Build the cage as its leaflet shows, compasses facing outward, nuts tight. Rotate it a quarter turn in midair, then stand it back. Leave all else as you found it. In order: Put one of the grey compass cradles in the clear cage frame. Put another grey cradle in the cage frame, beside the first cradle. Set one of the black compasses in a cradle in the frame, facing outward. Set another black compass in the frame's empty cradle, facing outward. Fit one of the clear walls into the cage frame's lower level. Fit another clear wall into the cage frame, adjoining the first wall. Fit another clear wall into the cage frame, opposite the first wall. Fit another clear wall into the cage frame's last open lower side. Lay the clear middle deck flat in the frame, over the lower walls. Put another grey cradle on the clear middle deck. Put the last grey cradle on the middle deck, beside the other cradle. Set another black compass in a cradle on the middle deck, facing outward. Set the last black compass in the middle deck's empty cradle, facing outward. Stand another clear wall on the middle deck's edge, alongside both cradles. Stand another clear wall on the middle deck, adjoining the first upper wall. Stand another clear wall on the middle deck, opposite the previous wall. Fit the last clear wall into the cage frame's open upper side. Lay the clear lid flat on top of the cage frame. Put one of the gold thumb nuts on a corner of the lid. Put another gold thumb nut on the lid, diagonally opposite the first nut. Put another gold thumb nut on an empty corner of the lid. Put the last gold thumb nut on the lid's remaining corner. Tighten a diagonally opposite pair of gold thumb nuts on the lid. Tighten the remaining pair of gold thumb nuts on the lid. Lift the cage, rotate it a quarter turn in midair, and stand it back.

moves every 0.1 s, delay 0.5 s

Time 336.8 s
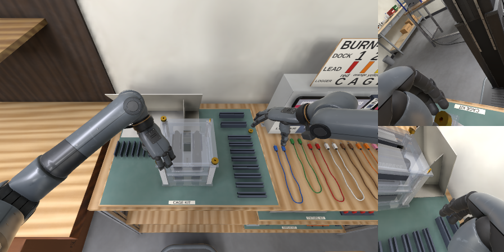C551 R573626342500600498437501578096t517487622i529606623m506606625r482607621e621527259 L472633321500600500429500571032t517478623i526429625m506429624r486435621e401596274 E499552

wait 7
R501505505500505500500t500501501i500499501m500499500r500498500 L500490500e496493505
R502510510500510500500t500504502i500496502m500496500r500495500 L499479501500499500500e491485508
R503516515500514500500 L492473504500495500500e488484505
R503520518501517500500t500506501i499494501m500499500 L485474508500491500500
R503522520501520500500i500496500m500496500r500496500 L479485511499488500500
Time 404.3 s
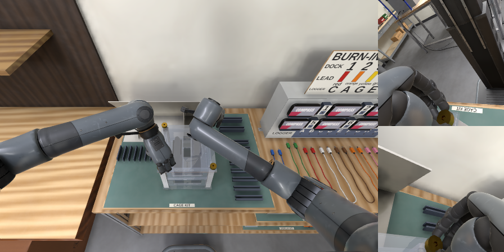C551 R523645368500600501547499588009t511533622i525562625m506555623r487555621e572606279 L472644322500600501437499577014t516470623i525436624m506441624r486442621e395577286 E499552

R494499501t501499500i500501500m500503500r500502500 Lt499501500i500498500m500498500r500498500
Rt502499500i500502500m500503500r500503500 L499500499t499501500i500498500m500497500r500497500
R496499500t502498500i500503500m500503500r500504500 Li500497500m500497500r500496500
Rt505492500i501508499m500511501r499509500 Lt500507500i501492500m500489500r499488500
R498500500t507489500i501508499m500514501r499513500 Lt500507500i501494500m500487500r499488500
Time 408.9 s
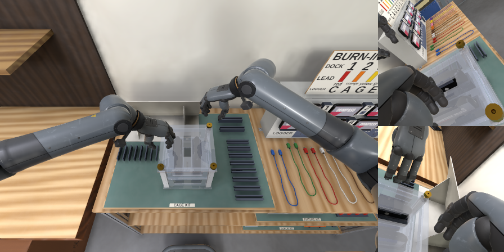C551 R522617357500600500407500537035t517521624i526573624m506573625r485573621e602581283 L472634339500600500404500473035t516480624i526428624m506428625r485427621e385573275 E499552

R500516475500471500500 L501498515501471500500
R499516475500471499500 L501499514500471501500
R499516474499471499500 L501499514500471501500
R499516474499470499500 L501499515500471501500e521517509
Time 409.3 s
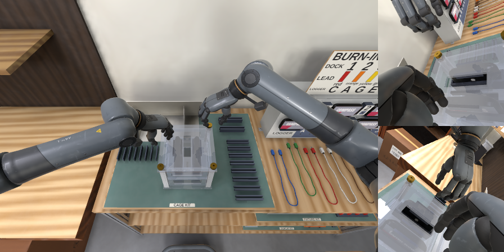C551 R522620349501600501400501493035t517521624i526573624m506573625r485573621e601580285 L472633345500600500424500435035t516480624i526428624m506428625r485427621e385578272 E499552

R500516475500471500500 L501499515500471501500e523515512
R500515476500472500500 L502499514500471501500e525515513
R500515477500473499500 L502499513500471500500e527514514
R500513480500476499500 L502499514500471501500
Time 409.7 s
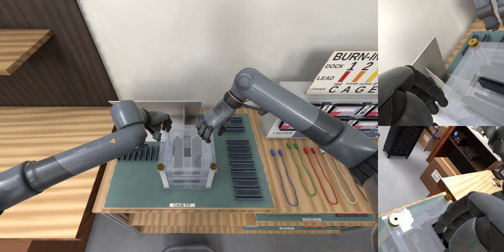C551 R522627338500600501413501451035t517521624i526573624m506573625r485573621e599581286 L473632351500600500459500409035t516480624i526428624m506428625r485427621e391587272 E499552

R499511483500481500500 L502498514500471501500
R499507487500486500500 L502499514500471501500
R500505491500490500500 L501499514500471501500
L502500513499472501500
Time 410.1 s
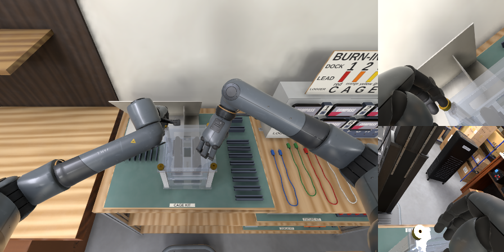C551 R522633327500600501442500419035t517521624i526573624m506573625r485573621e596583287 L473632357501600500502500400035t516480624i526428624m506428625r485427621e401594276 E499552

R500501499 L502501512500474500500e531499515
R500500500500500500500 L502505511500477500500e526497513
L501510508500482501500
L500515504500490501500
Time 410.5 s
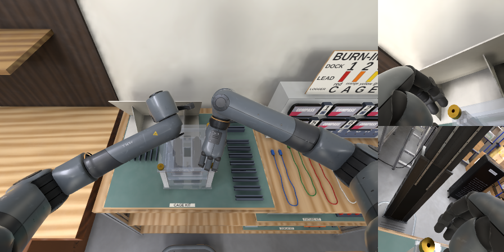C551 R522637320500600501466501406035t517521624i526573624m506573625r485573621e593584289 L474632364501600500544499410035t516480624i526428624m506428625r485427621e414599282 E499552

L500517501500497500500
L499512499
hold
L500500500500500500500
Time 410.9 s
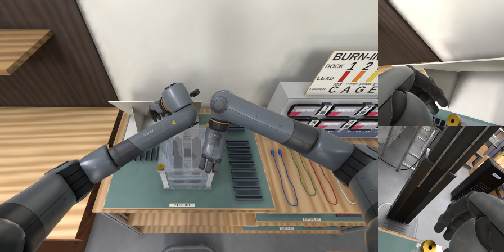C551 R522638320500600501468501405035t517521624i526573624m506573625r485573621e593584289 L474633369502600499574498433035t516480624i526428624m506428625r485427621e427599288 E499552

hold
R500501500t500501500i500499501 L500500500t500499500r500501500
R501507498499500499500 L496504502501500501500
R502514497498500498500t500503500m500497500r500497500 L492508503501499501500t500497500i500502500m500503500r500503500
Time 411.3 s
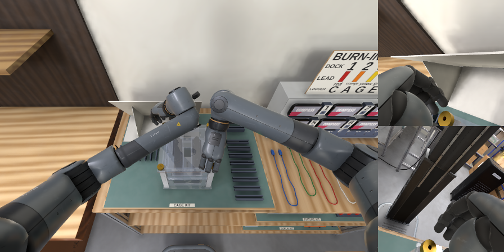C551 R522638320500600501468501405035t517521624i526573624m506573625r485573621e593584289 L475639369501600499578499437035t516480624i526428624m506428625r485427621e431600288 E499552

R502514497t500503500i500498500m500498500 L494510502i500501500m500502499
R501511499t500507499i500496499m500497499 L498509501t501493499i500503500m500503499
R501507500t500501500i500498500m500499500 L500506500t500499500i500499500m500501500
Lt500496499i500502500m500502500
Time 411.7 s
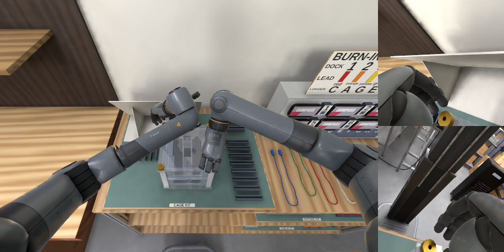C551 R522639320500600501468501405035t517521624i526572625m506573625r485573621e593584289 L474639369501600499578499437035t517479624i526428624m506428625r485427621e431600288 E499552

R500500499t500498500 Lt500502500i500501500m500500501
Rt500502500i500496500m500497500r500497500 Lt500499500i500502500m500502500r500504500
Rt500505500i499493500m500495500r500495500 Lt500497501i500504500m500505500r501506500
Ri499493500m500495500r500495500 Lr501506500
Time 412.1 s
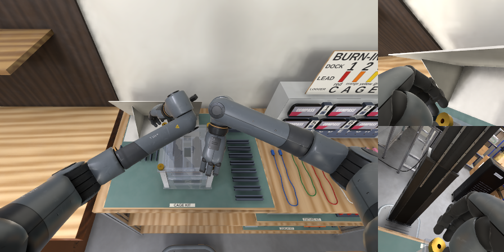C551 R523644319501600499468499405027t517526623i526569625m506570624r485570621e592586288 L472643370500600500579500438028t517474623i526430624m506431624r485430621e431600288 E499552

Rt500499500i499493500m500495500r500495500 Lt500499500i500504500m500505500r501506500
Ri499493500m500495500r500495500 Lt500501500i500504500m500505500r501506500
Ri500498499m500495500r500495500 Li500504500m500501500r501506500
Rm500494500r500495500 Li500504500r501506499
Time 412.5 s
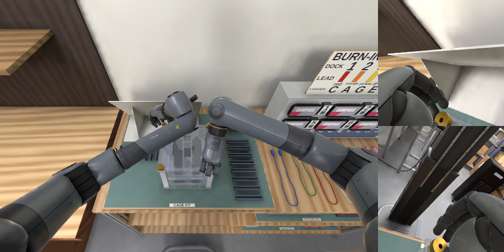C551 R523644319501600499468499405026t517525624i525567625m506568625r486568621e592586288 L472643370500600500578500438026t517474623i526431624m506432625r486432621e431600288 E499552

Rm500497500r500495500 Li500505500m500499499r501506499
Rt500507499i499493499m500499499r501494500 Lt500494498i500502499m500503499r500501500
Rt501512498i499490498m500498498 Lt501489498i500503499m500504499
Rt501515496i499489497m500496497 Lt501491498r500498500
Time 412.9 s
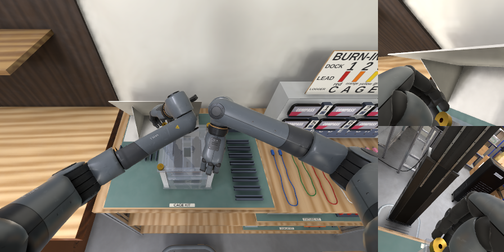C551 R523644319501600499468499405020t517525624i525561626m506562625r486562621e592586288 L472643370500600500579500438020t517474624i525436625m506437625r486440621e431600288 E499552

Lt501491498i500504498
Li500505498m500504499
Rt501513497
hold
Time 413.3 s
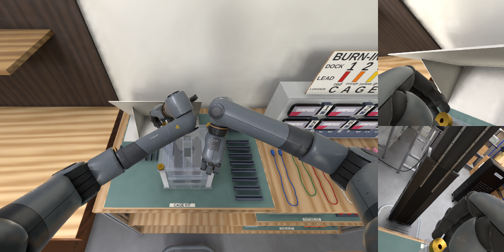C551 R523644319501600499468499405018t517526624i525560625m506560625r487555621e592586288 L472643370500600500578500438019t517473623i525438625m506437624r487445621e431600288 E499552

hold
R500500500500511500500 L500500500500512500500
R499500500500525500500 L500500500500525500500
R499500500500538500500e524501476 L500500500500537500500e462493491
R499500500501547501500t503510497i499492497 L500500500500546500500t500490498m500504498
R499500501501552501500t503509498 L500500500500551500500
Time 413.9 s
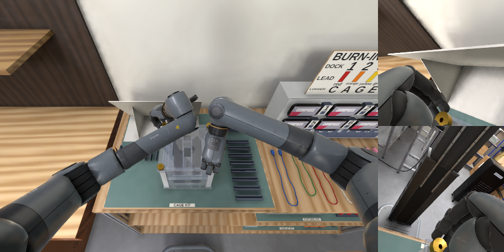C551 R523644319501600499468499405017t517527623i525560625m506560624r487553621e592586288 L472643370500600500578500438017t517472623i525438624m506438625r487444621e431600288 E499552

R500500501500552500500t503511498 L500500500500552500500t500489497i500505499e458479492
R500500501500552500500t503512497i499491497 L500500500500552499500t500488497i500506499
R500500502500551501500t502513497 L500500500499550499500m500505498
R501500501501548501500t502512497m500494498e508513457 L500500500500548499500t500488497
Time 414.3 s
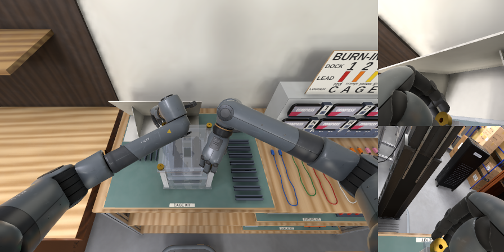C551 R522644319502600498438500421016t516527623i525559625m506561625r487553621e597587282 L472643371500600500554500416017t517472623i525438624m506438625r487443621e421599286 E499552

R501500501501546500500 L500501501500545499500
R501500501501545500500 L499501501499544500500t501488497
R501500501501543500500 L499500501499542500500
R502501501500543500500 L499500502499542500500
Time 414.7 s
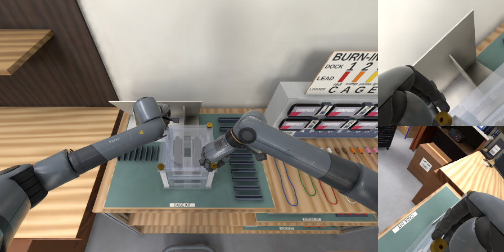C551 R522645319501600498401501488016t517527623i525559625m506561625r487553621e609588265 L473643370499600500479500402017t517471623i525438624m506438624r487443621e404591283 E499552

R502501500500544500500 L500500501499544500500
R502501500500547499500 L500500501499546500500
R502501500500550499500 L501500501499549500500
R502500500500549499500 L501500501499549500500
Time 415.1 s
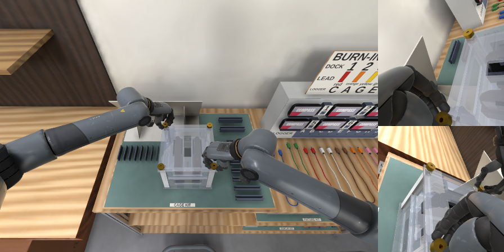C551 R521644319499600499416500555016t516528623i525559625m506561625r487553621e609596248 L473643370499600501421500438016t517471623i525438625m506438624r487443621e398577289 E499552

R502500499499542499500 L501500501499542500500
R501500499499532499500t501508498i499492498m500495498 L501499500499531500500t499492498i500505498m500503499
R501500498499518499500t500503499i500497499m500498499 L501499500500518501500t499497499i500502499m500501499
R501500498t500499500i500501500m500501500r500501500 Lt500501500i500499500m500499500
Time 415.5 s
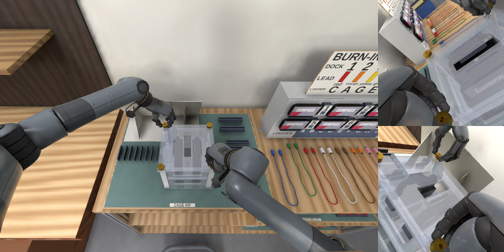C551 R521644320498600500468499595016t517528623i525559625m506561625r487553621e592611233 L473643370500600501400500499016t518471624i525438625m506439624r487443621e408574298 E499552

Rt500499500i500501500m500502500r500502500 Lt500502500m500499500r500498500
R501500498500498499500t500499500i500502500m500502500r500503500 L502499499500498500500t500502500i500499500m500498500r500497500
R500501498500487499500t500498500i500502500m500502500r500503500 L501500500500488500500t500502500i500498500m500497500r500497500
R500501499499475499500t500495500i501506499m500506500r499506500 L501500500500476500500t500503500i500496500m500496500r500496500e468504489
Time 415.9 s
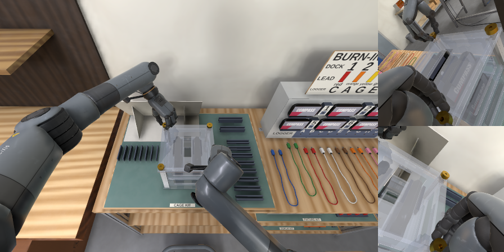C551 R521644320498600501530499595016t517528623i525559625m506561625r487553621e571619229 L473643370502600500418501557016t518471623i525438625m506438624r487443621e428572307 E499552

R500500499499462500500t500496500i501508499r499509500 L500500499500463500500t500503500
R499500499500453500500t500499500i501506499r499509500e554479510 L500500499500453500500t500502500i500497500m500498500r500497500
R499499499500451500500t500502500i500502500m500501500r499508500 L500500499500451499500t499500500r500496500
R500499499500451501500i500499500 L500499500500452499500t499499500m500499500r499493500
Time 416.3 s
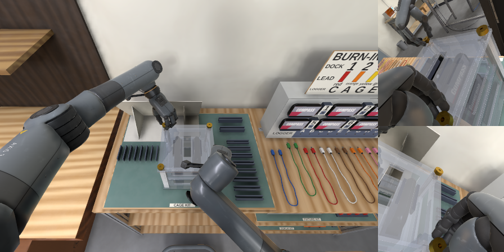C551 R521644320499600501534499594020t517526623i525562626m506563625r487555621e569619229 L473643370501600501420500561020t519473624i525436625m506437624r486442621e429571307 E499552

R500499500500453501500t500502500 L501500500500454499500
R501500500500456501500 L503500500500457499500m500499500e482514477
R501499500500457501500 L503500500501458499500e493532474
R501499500499455500500 L501500501501456499500
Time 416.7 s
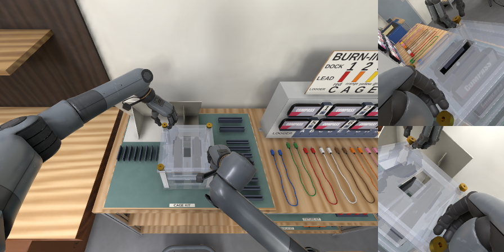C551 R521644319500600500482500598030t517522623i526570625m506569625r486564621e586614231 L473643370499600501401499513027t518476624i525432625m506433624r486438621e412574300 E499552

R501500500499454500500 L500499501501454500500t499500500
R501499501499452500500e497481542 L500499501501452500500
R500499501499450501500 L501500501501450500500
R500499500499447501500 L500501502501448501500
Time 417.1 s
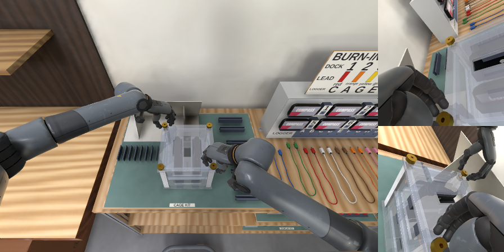C551 R521645319500600500423500564028t517525623i526569625m506569625r485569621e605599244 L473643370500600500415499448027t517475624i526431625m506432624r485431621e399576290 E499552

R500500500499447500500 L499501502500447501500
R500499500499447500500 L500500501500448501500
R500499500499449500500t500503500i500497500m500495499r500497500 L499500500500450501500t500496500i500504500m500503500r500503500
R499499500499458500500t500504500i500495500m500494499r500495500 L499500499500458502500t500495500i499505500m500504500r500505500e541505513
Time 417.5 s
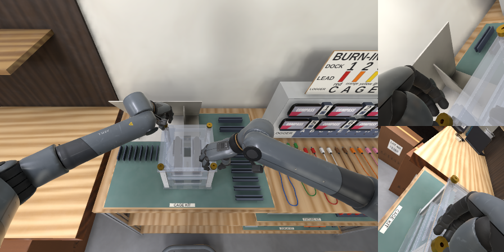C551 R522645319501600499400501501028t517525623i526569625m506569625r485569621e611587262 L473643370501600500466500406028t517476624i526431625m506431624r485431621e402590282 E499552

R499499500500469499500t500504500i500495500m500494500r500495500 L500499499500469502500t500495500i499506500m500504500
R500499500500484499500t500499500i500495500m500495500r500495500 L500499499500484501500t501500500i499506500m500505500r500505500
Ri500495500m500495500r500495500 L500499499500495501500t501501500i499506500m500499500r500505500
R499499499500499500500i500495500m500500499r500495500 Li499506500r500505500
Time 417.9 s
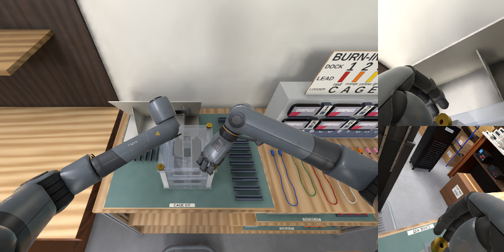C551 R523645319501600499428500430028t517525623i526569625m506569625r485569621e601585280 L473643371502600500542499409028t517476624i526431625m506431624r485431621e419601283 E499552

Rr500495500 Lt500496499i500502499m500502499r501506500
R500500500500502500500t500506499i500498499m500498499r500495500 L500501500500503500500t500492498i500504498m500504499
R500500500500513500500t500511498i500496498m500496499 L500502499500513500500t501490498i500505498
R499500500500526500500t500507499i500498499m500497500 L499501499500525500500t501493499
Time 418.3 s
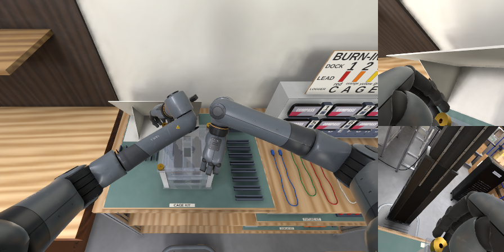C551 R523644319501600499467499406019t518527624i525563625m506563625r486563621e593584288 L473643370501600500578499438019t516472624i525438625m506435625r486436621e432602286 E499552

R499500500500538500500t501506499i500497499 L499501499499538500500t501492498e462495490
R499500500500547500500t501507499i500496499m500496499 L499501499499547500500t500491498i500506498m500503499
R499500500500551500500t501509498i500495498m500495498 L499501499500550500500t500490497e454485489
R499500500500552500500t501510497i500494498 L499501499500551500500t500489497i499507498m500504499
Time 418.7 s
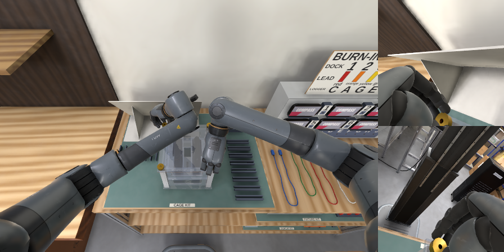C551 R523644319501600499467499406019t517526623i525561625m506562624r487557621e593584289 L473643371500600500577500437017t517472623i525440625m506436624r487443621e432602286 E499552

R500501500500552500500t502511497m500494498 L498501500500552500500t500488497
R500501501500551501500t502512497i499494498 L498501500500552499500
R500500501501550501500t502511497e508513457 L498501500500549499500t499488497
R500500500501548500500 L498501501499547499500
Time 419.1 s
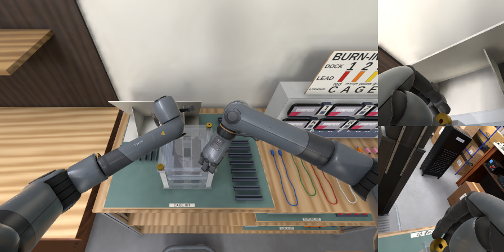C551 R522645319501600499423500436017t517528623i525561625m506562625r487555621e601586279 L473643371500600500535500406016t518471623i525441625m506436624r487444621e417600283 E499552

R500500500500545500500 L498501502499545500500
R500501501500544500500 L498501503500543500500
R501501501501545500500e465541460 L498501503500543500500
R501500500501547499500 L498501503499546500500
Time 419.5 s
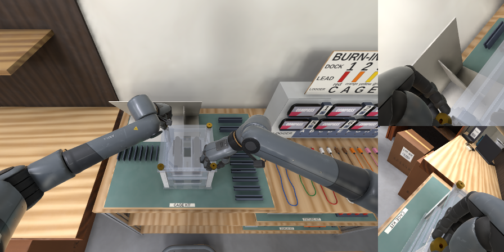C551 R522645319500600498400500508016t517529623i525560624m506562625r487555621e611587262 L473643370499600500460500408015t518470623i525441625m506437624r487444621e402590282 E499552

R501501501500549499500 L499500503499549499500
R501501501499551499500 L499501503499551499500
R501500501499548499500 L500501503500548500500
R501501500500539499500 L501500503500538500500
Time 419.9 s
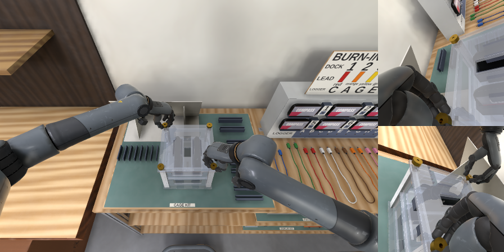C551 R521644319499600499428500570016t517529623i525561624m506562625r487555621e606599245 L473643370499600501411500454015t518470623i525441625m506437624r487444621e400577290 E499552

R501500500500526499500t500505499i500495499m500496499 L502500502500526500500t499494498i500504498m500502499
R501500500500513499500t500501500i500499500m500499500 L502500502500513501500t500499500i500501500m500501500
Rt500499500i500501500m500501500r500501500 Lt500501500i500499500m500499500r500499500
R501501499499500500500t500499500i500502500m500502500r500502500 Lt499502500i500499500m500498500r500498500
